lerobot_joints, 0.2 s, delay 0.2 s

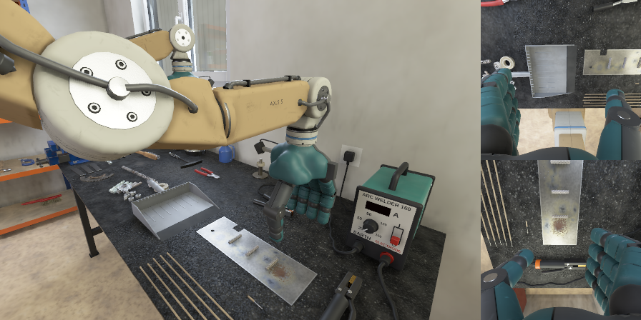R joints 51 22 42 20 -93 -2, 671 -349 175, 1 0 -100, 100 0 1, 98, tips 0 -63 181, 43 60 184, 14 60 184, -14 60 184, -43 60 184. L joints 66 0 48 10 -109 109, 673 69 310, 0 0 -100, 0 -100 0, 156, tips 0 97 180, 43 -93 183, 14 -93 183, -14 -93 183, -43 -93 183. Torso joints 632. Camera 275 -569 474, 67 66 -34, 70 -71 1
{"right_j1.pos": 51.3, "right_j2.pos": 21.7, "right_j3.pos": 42.2, "right_j4.pos": 20.0, "right_j5.pos": -93.2, "right_j6.pos": -2.0, "right_grip.pos": 63, "right_thumb_x.pos": 0.0, "right_thumb_y.pos": -63.3, "right_thumb_z.pos": 180.7, "right_index_x.pos": 42.7, "right_index_y.pos": 60.5, "right_index_z.pos": 183.5, "right_middle_x.pos": 14.2, "right_middle_y.pos": 60.5, "right_middle_z.pos": 183.5, "right_ring_x.pos": -14.2, "right_ring_y.pos": 60.5, "right_ring_z.pos": 183.5, "right_little_x.pos": -42.7, "right_little_y.pos": 60.5, "right_little_z.pos": 183.5, "left_j1.pos": 66.0, "left_j2.pos": 0.0, "left_j3.pos": 47.8, "left_j4.pos": 10.1, "left_j5.pos": -109.3, "left_j6.pos": 109.5, "left_grip.pos": 100, "left_thumb_x.pos": 0.0, "left_thumb_y.pos": 96.6, "left_thumb_z.pos": 180.2, "left_index_x.pos": 42.7, "left_index_y.pos": -93.4, "left_index_z.pos": 183.4, "left_middle_x.pos": 14.2, "left_middle_y.pos": -93.4, "left_middle_z.pos": 183.4, "left_ring_x.pos": -14.2, "left_ring_y.pos": -93.4, "left_ring_z.pos": 183.4, "left_little_x.pos": -42.7, "left_little_y.pos": -93.4, "left_little_z.pos": 183.4, "t1.pos": 631.7}

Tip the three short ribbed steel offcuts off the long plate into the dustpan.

{"right_j1.pos": 51.2, "right_j2.pos": 21.8, "right_j3.pos": 43.3, "right_j4.pos": 20.2, "right_j5.pos": -94.0, "right_j6.pos": -1.8, "right_grip.pos": 63, "right_thumb_x.pos": 0.0, "right_thumb_y.pos": -63.9, "right_thumb_z.pos": 180.6, "right_index_x.pos": 42.7, "right_index_y.pos": 61.3, "right_index_z.pos": 183.5, "right_middle_x.pos": 14.2, "right_middle_y.pos": 61.3, "right_middle_z.pos": 183.5, "right_ring_x.pos": -14.2, "right_ring_y.pos": 61.3, "right_ring_z.pos": 183.5, "right_little_x.pos": -42.7, "right_little_y.pos": 61.3, "right_little_z.pos": 183.5, "left_j1.pos": 66.6, "left_j2.pos": 0.1, "left_j3.pos": 47.8, "left_j4.pos": 10.3, "left_j5.pos": -109.7, "left_j6.pos": 109.6, "left_grip.pos": 100, "left_thumb_x.pos": 0.0, "left_thumb_y.pos": 96.6, "left_thumb_z.pos": 180.2, "left_index_x.pos": 42.7, "left_index_y.pos": -93.4, "left_index_z.pos": 183.4, "left_middle_x.pos": 14.2, "left_middle_y.pos": -93.4, "left_middle_z.pos": 183.4, "left_ring_x.pos": -14.2, "left_ring_y.pos": -93.4, "left_ring_z.pos": 183.4, "left_little_x.pos": -42.7, "left_little_y.pos": -93.4, "left_little_z.pos": 183.4, "t1.pos": 589.0}
